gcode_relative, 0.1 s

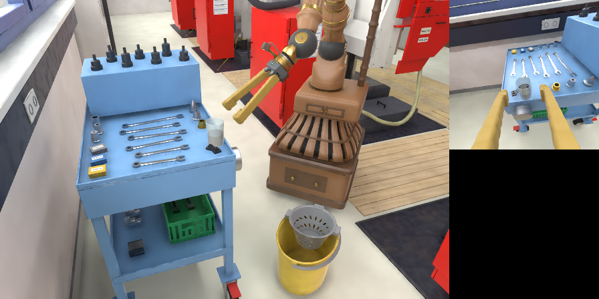R 985 -143 925, 55 -54 -64, -71 -71 0, 96. Camera 1896 301 1393, -75 -40 -53, -46 89 -2

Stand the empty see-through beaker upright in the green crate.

G4 P0
